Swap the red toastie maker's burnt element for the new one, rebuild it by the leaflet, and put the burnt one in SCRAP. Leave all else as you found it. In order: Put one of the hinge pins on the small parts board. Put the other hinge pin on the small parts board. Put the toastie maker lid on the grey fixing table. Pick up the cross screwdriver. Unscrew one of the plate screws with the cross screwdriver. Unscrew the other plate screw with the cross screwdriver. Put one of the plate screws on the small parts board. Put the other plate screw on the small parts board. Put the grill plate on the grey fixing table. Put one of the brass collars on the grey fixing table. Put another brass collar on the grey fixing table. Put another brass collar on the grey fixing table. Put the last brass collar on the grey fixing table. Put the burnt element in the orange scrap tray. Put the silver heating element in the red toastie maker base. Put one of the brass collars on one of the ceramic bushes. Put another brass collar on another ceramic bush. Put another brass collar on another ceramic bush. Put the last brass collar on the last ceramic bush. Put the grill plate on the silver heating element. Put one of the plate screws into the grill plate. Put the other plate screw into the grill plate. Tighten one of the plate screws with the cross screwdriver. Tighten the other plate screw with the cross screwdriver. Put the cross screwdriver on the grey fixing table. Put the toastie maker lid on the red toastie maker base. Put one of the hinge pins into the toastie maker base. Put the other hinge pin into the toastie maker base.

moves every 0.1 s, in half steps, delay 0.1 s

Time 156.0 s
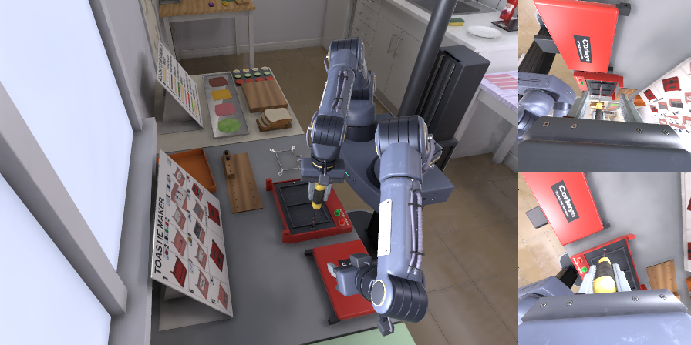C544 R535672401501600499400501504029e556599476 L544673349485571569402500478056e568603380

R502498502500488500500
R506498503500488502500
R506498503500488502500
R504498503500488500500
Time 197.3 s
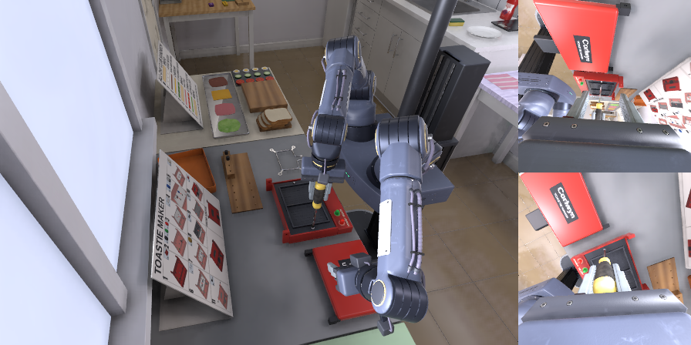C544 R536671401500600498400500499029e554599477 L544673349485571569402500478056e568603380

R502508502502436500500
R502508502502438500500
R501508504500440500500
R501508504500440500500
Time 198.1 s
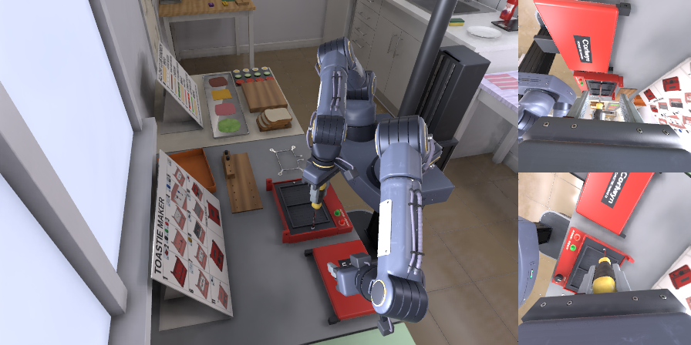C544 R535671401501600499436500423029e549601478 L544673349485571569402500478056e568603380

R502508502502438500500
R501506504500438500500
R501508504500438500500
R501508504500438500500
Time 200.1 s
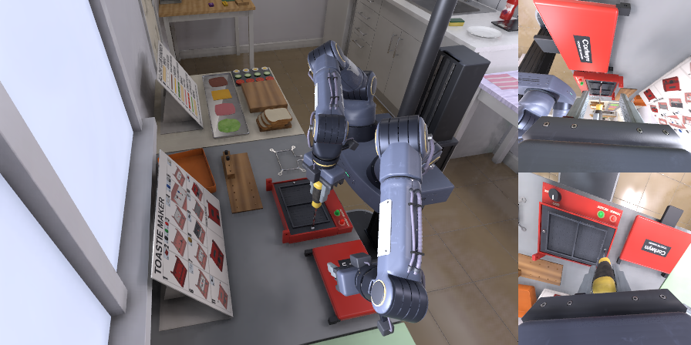C544 R535670401500600500557500418029e543605479 L544673349485571569402500478056e568603380

hold
hold
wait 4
R502498502500520500500
R502498502500556500500
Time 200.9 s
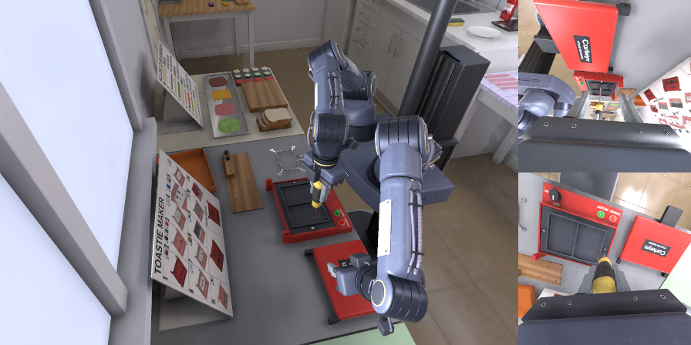C544 R535670401500600500553500415029e544605479 L544673349485571569402500478056e568603380

R502498502500584500500
R502498502500594500500
R502498502500596500500
R502498502500598500500
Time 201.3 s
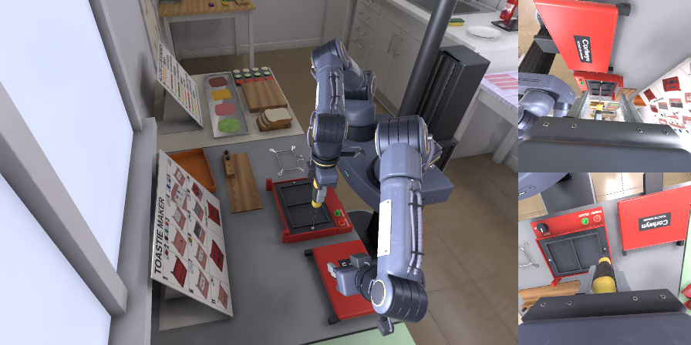C544 R535670401500600500494500400029e546603478 L544673349485571569402500478056e568603380

R502498502500598500500
R502498502500596500500
R501498504498596500500
R501498504498596500500
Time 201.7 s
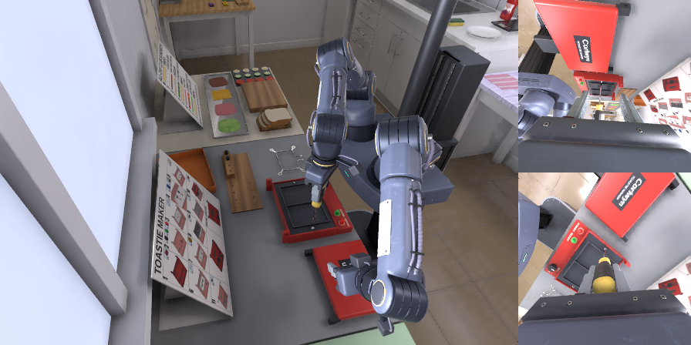C544 R535670401501600500431500427029e550601478 L544673349485571569402500478056e568603380

R502498502500594500500
R504498503500596500500
R504498503500598500500
R502498502500598500500
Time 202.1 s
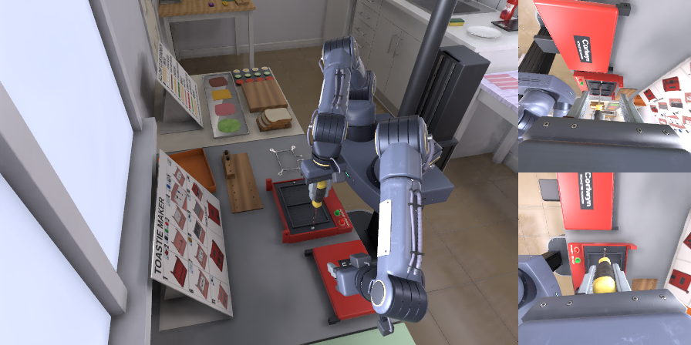C544 R536670401500600499401500486029e554599477 L544673349485571569402500478056e568603380

R500498502500596500500
R500498502500596500500
R499498504498596500500
R501498504498598500500
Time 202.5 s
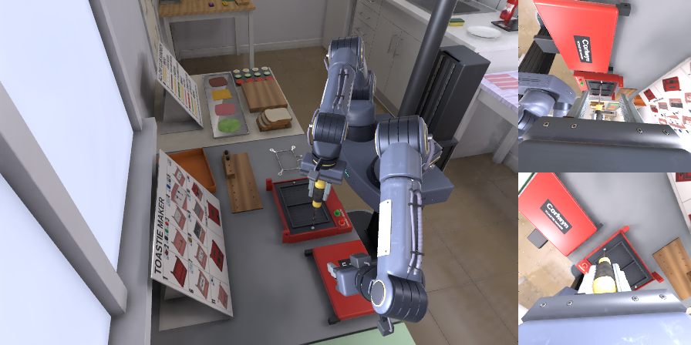C544 R535670401500600499415500552029e557598476 L544673349485571569402500478056e568603380

R502498502500596500500
R502498502500598500500
R502498502500594500500
R501498504498596500500
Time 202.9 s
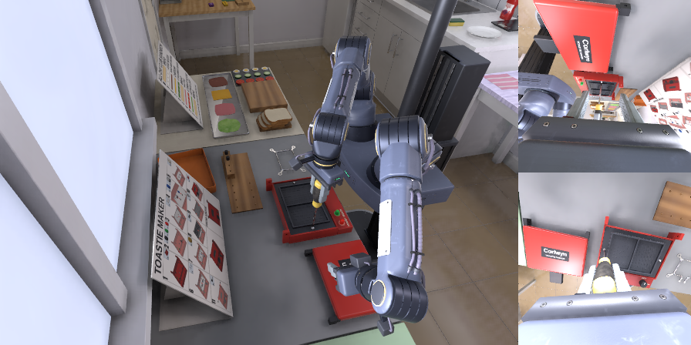C544 R535670401499600499466501594029e562597475 L544673349485571569402500478056e568603380

R502498502500596500500
R502498502500596500500
R502498502500596500500
R501498506498596500500
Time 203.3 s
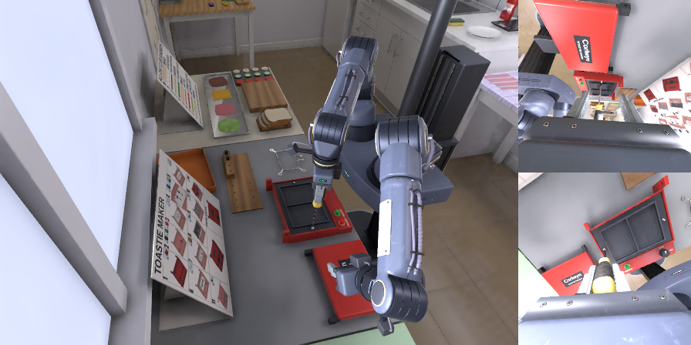C544 R535670401499600500533501594029e566597473 L544673349485571569402500478056e568603380

R501498506498596500500
R500498502500596500500
R502498502500576500500
R504498501500540502500
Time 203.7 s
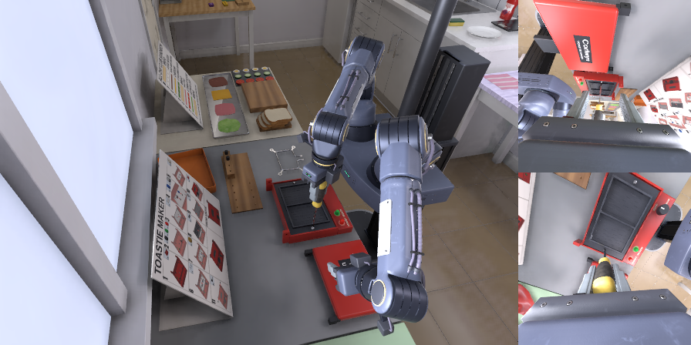C544 R535670401499600500583501556029e569598471 L544673349485571569402500478056e568603380

hold
hold
R499498504500500500500
hold
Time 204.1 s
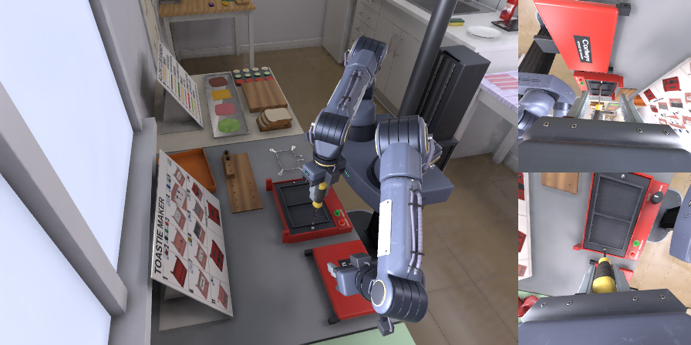C544 R535670401498600500586501552029e570598471 L544673349485571569402500478056e568603380

R502498502
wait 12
R502498500
R502500500
R502504502
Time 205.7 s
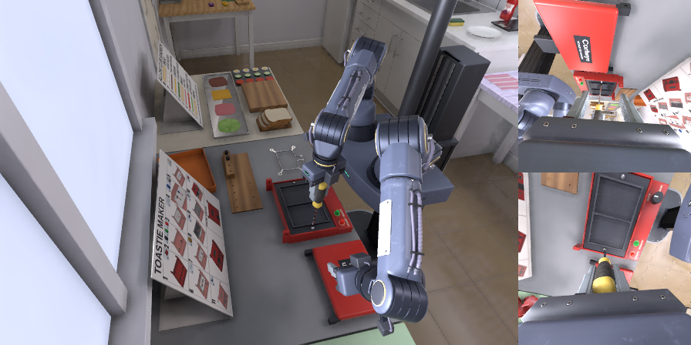C544 R535670400498600500586501552029e570598471 L544673349485571569402500478056e568603380

R502506502
R502504502
R502504502
R501504504
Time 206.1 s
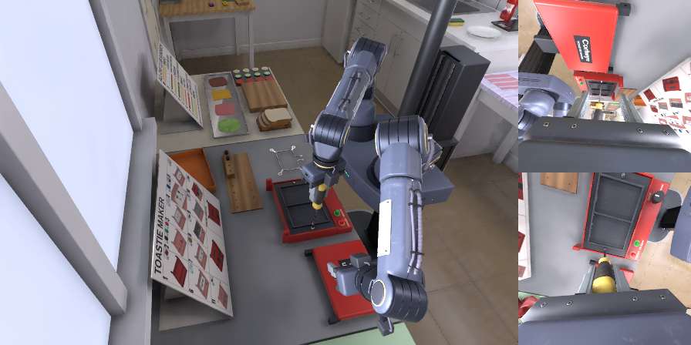C544 R535671400498600500586501552029e570598470 L544673349485571569402500478056e568603380

hold
hold
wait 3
R502506502
hold
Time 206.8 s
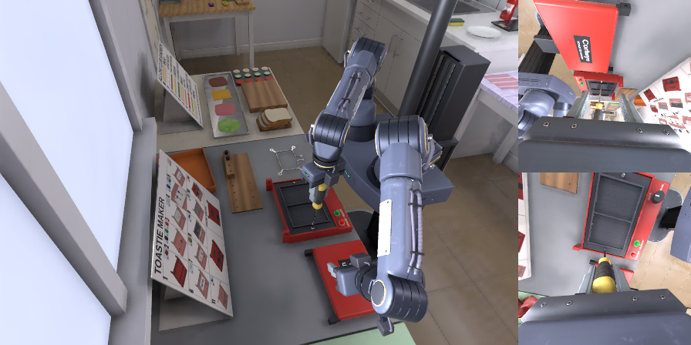C544 R535671400498600500586501552029e570598471 L544673349485571569402500478056e568603380

hold
R501506504
R502506502500488500500
R501506504500464500500
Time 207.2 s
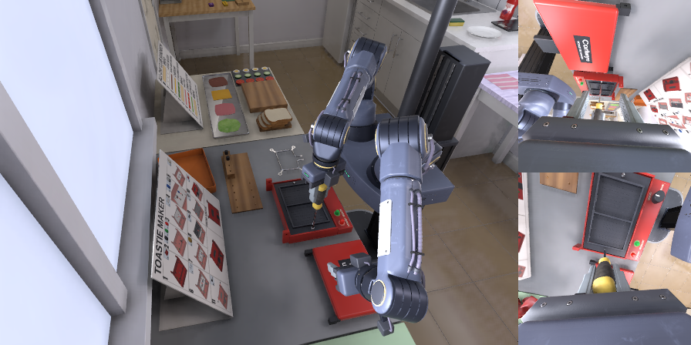C544 R535671400498600500584501554029e570598470 L544673349485571569402500478056e568603380

R501508504500446500500
R501508504500438500500
R501508504500438500500
R501508504500438500500
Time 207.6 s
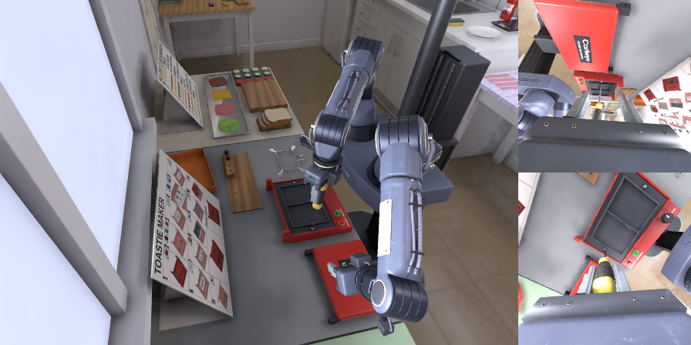C544 R535671400498600500556501583029e567598472 L544673349485571569402500478056e568603380

R501508504500438500500
R502508500502438500500
R502508502502438500500
R501508504500438500500
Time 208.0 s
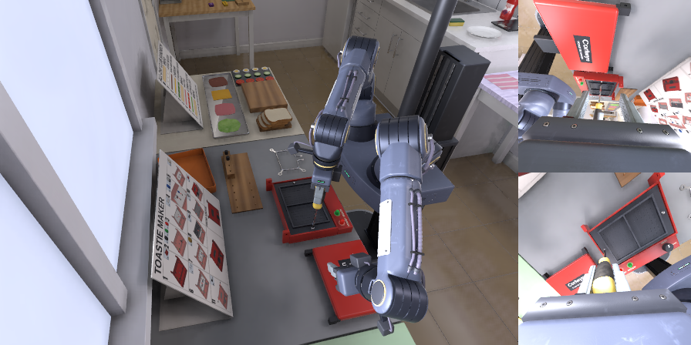C544 R535671400498600500516501599029e565598473 L544673349485571569402500478056e568603380

R501508504500438500500
R499508504500440498500
R499508504500438498500
R501508504500438500500
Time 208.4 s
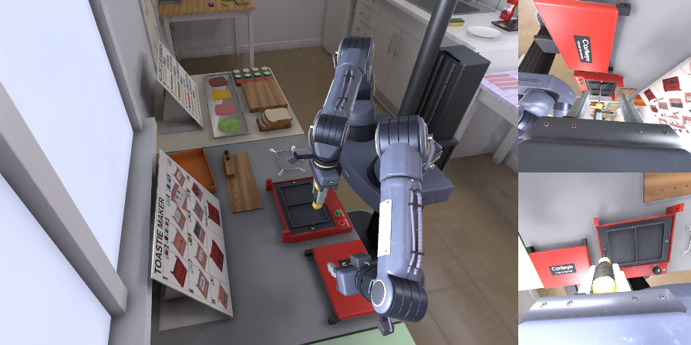C544 R535671401499600499474501597029e561598474 L544673349485571569402500478056e568603380

R503508505500436502500
R501508504500438500500
R501508504500440500500
R502508500502436500500
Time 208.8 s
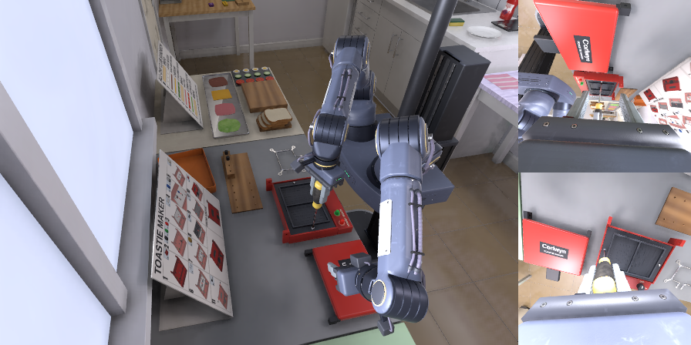C544 R536671401499600498435501576029e559598476 L544673349485571569402500478056e568603380

R502508500502438500500
R501506504500438500500
R501508506498438500500
R501508504500438500500
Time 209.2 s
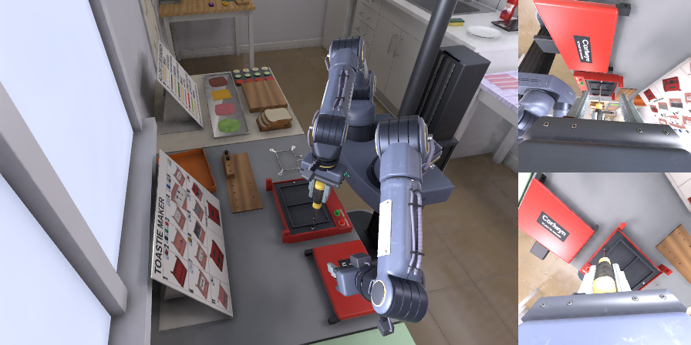C544 R536671401500600498409501542029e556598476 L544673349485571569402500478056e568603380

R502508500502438500500
R502508502502438500500
R501508504500438500500
R501508506498438500500
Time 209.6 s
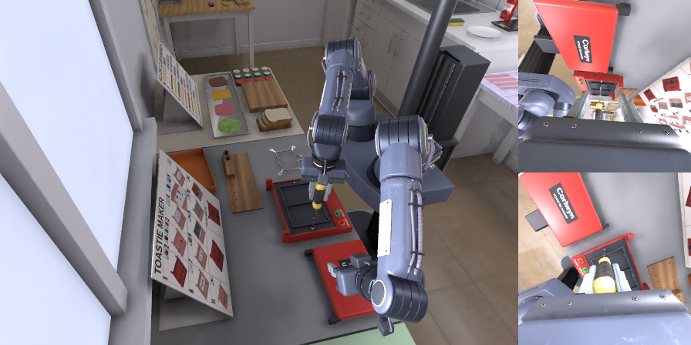C544 R536671401500600499400500500029e554599477 L544673349485571569402500478056e568603380

R501506504500438500500
R501508504500438500500
R501508504500436500500
R501508504500436500500
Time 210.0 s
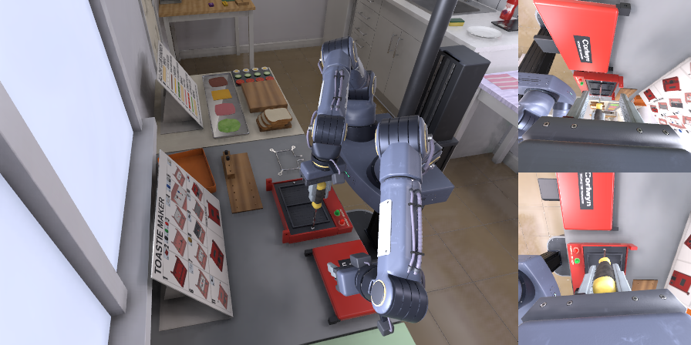C544 R535671401501600499409500458029e551600478 L544673349485571569402500478056e568603380

R502508502502436500500
R502508502502438500500
R501508504500440500500
R501508504500440500500
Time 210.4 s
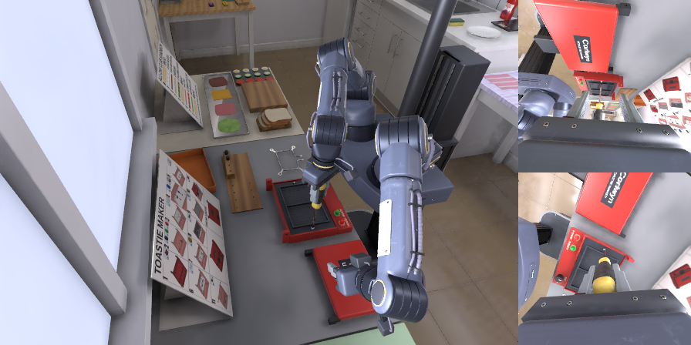C544 R535671401501600500435500424029e549602478 L544673349485571569402500478056e568603380

R501508504500438500500
R501508504500438500500
R501506504500438500500
R501508504500438500500
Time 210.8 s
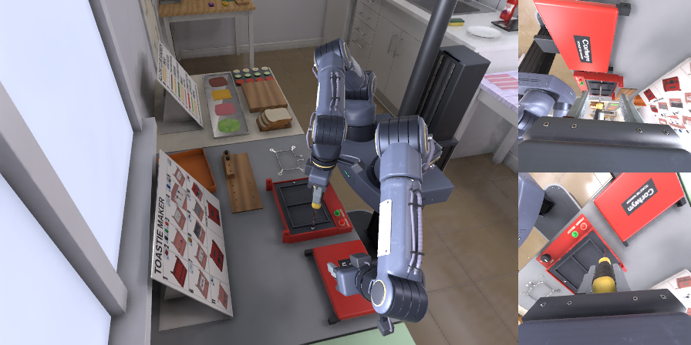C544 R535671401501600500473500404029e547603478 L544673349485571569402500478056e568603380

R501508504500438500500
R501508504500436500500
R501508504500438500500
R502508502502436500500
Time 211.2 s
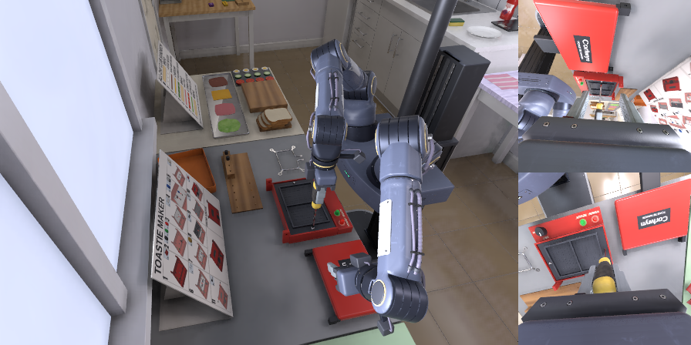C544 R535671401501600500516500401029e545604479 L544673349485571569402500478056e568603380

R502508502502436500500
R501508504500438500500
R501502504500452500500
R501496504500480500500
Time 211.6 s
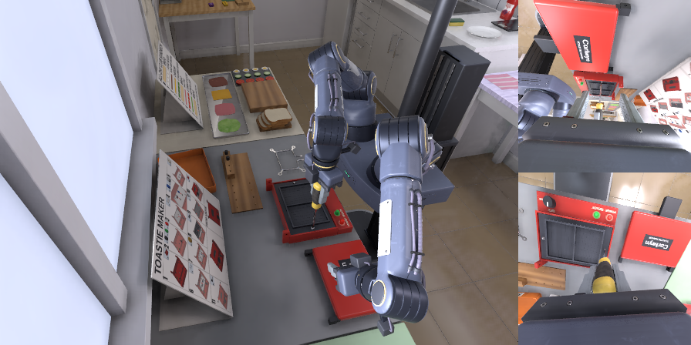C544 R535671401500600500554500416029e543605479 L544673349485571569402500478056e568603380

R503496505500500500500
R503494505500508500500
R503494505500508500500
R502494502
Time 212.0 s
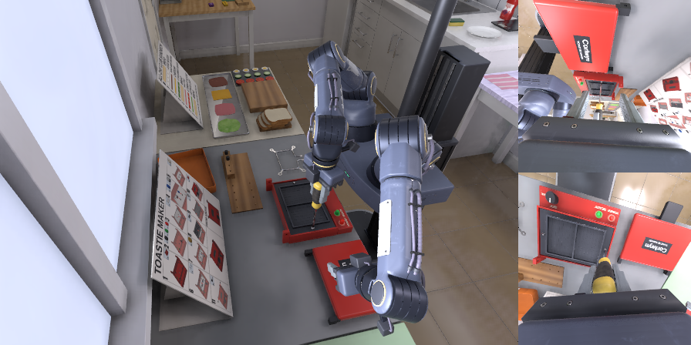C544 R535671401500600501552500415029e543605479 L544673349485571569402500478056e568603380

R502494502
R502494502
R502494502
hold
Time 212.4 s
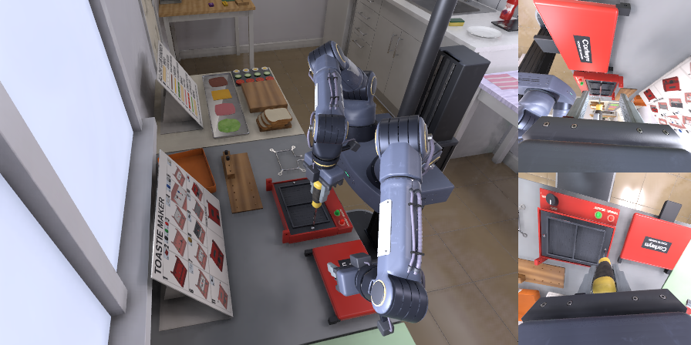C544 R535670401500600501551500414029e544605479 L544673349485571569402500478056e568603380

hold
hold
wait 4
R502498502500520500500
R502498502500556500500
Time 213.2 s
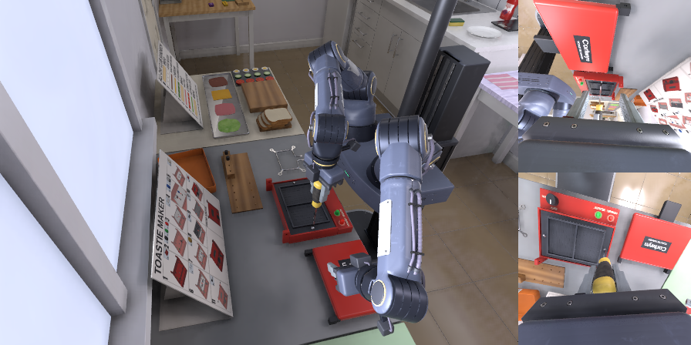C544 R535670401500600501548500412029e544605479 L544673349485571569402500478056e568603380

R502496502500586500500
R502496502500594500500
R500498500500596500500
R500500502500594500500
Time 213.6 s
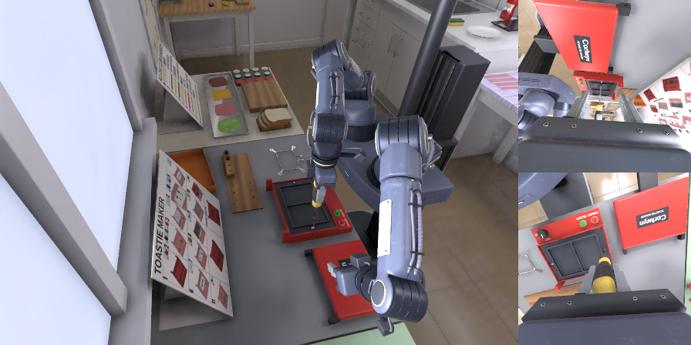C544 R535670401501600500486501401029e547603478 L544673349485571569402500478056e568603380

R502498502500596500500
R502498502500598500500
R502498502500596500500
R504498503500594502500
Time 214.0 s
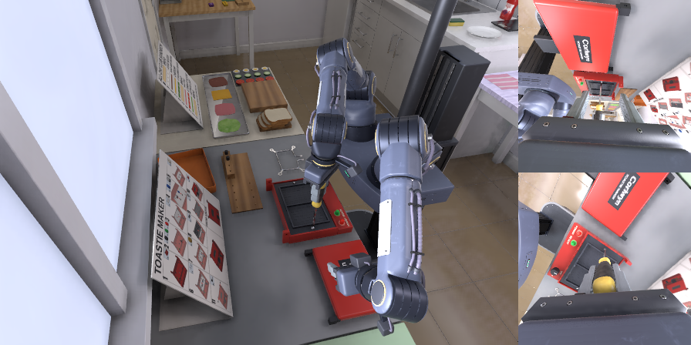C544 R535670401501600500427501432029e550601477 L544673349485571569402500478056e568603380

R503498505500594502500
R502498502500596500500
R501498504498596500500
R501498504498596500500
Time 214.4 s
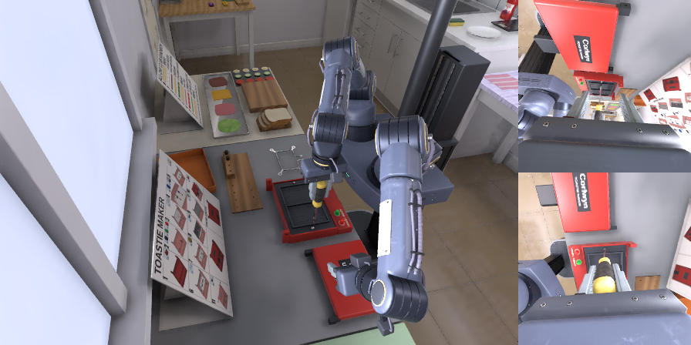C544 R535670401500600499400500493029e554599477 L544673349485571569402500478056e568603380

R502498502500596500500
R502498502500598500500
R502498502500596500500
R501496504498598500500
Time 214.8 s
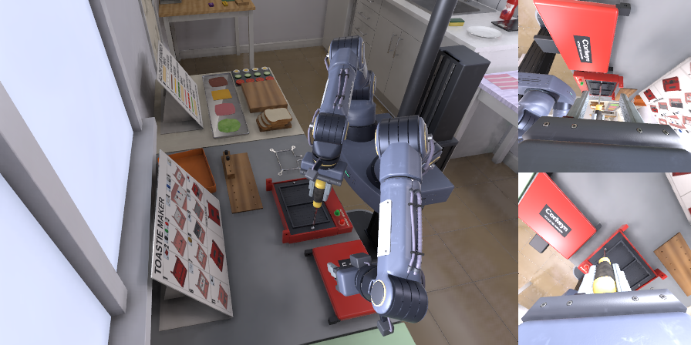C544 R536670401500600499419500558029e558598476 L544673349485571569402500478056e568603380

R499498504498596500500
R500498502500598500500
R502498502500596500500
R502498500500596500500
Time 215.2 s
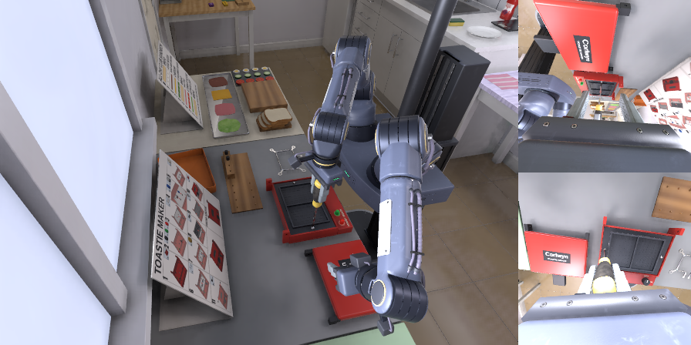C544 R535670400499600499473501596029e562597474 L544673349485571569402500478056e568603380

R501498504498596500500
R502498502500598500500
R502498502500596500500
R504498503500594500500
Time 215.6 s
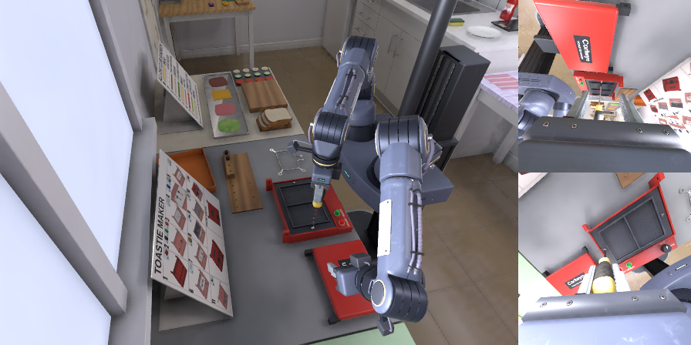C544 R535670400499600500541501591029e566598472 L544673349485571569402500478056e568603380

R501498506498594500500
R501498506498596500500
R500498502500576500500
R502498502500540500500
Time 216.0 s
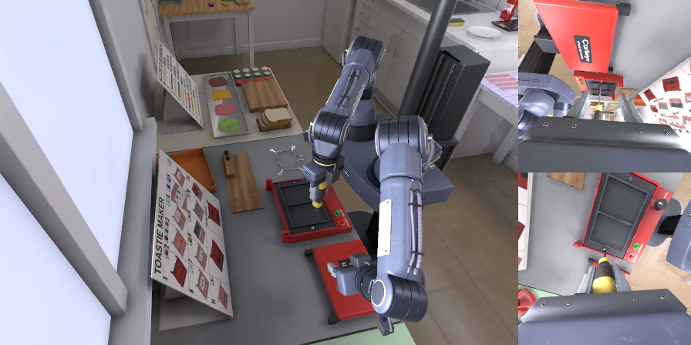C544 R535670401499600500587501550029e569598471 L544673349485571569402500478056e568603380

hold
R504498503500502502500
hold
hold
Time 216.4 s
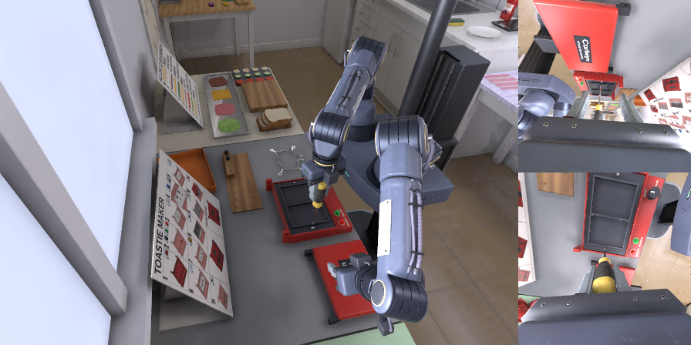C544 R535670400498600500589501545029e570598471 L544673349485571569402500478056e568603380

R501498504
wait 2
R502498502
R502500502
R502504502
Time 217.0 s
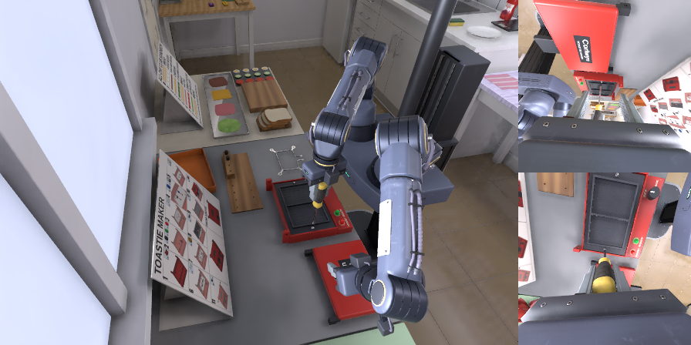C544 R535670400498600500589501545029e570598471 L544673349485571569402500478056e568603380

R502506502
R502504502
R501504504
R501504504
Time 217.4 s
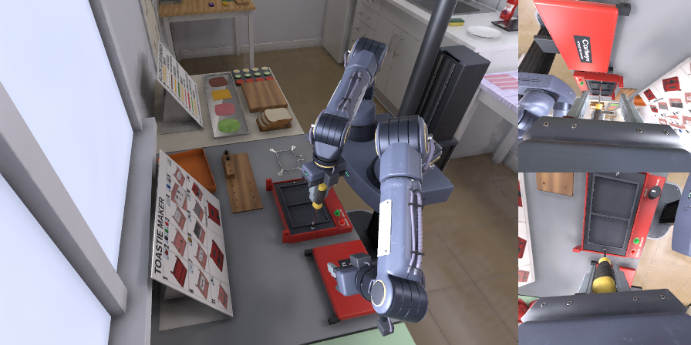C544 R535671400498600500589501545029e570598471 L544673349485571569402500478056e568603380

hold
R502504502
hold
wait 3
R502506502
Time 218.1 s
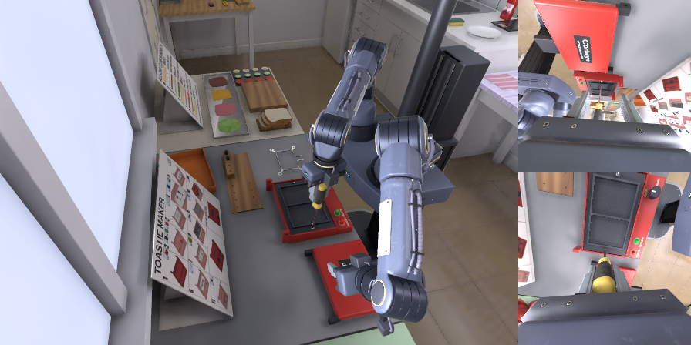C544 R535671400498600500589502545029e570598470 L544673349485571569402500478056e568603380

hold
R501508504
R500506502500488498500
R499506504500464498500
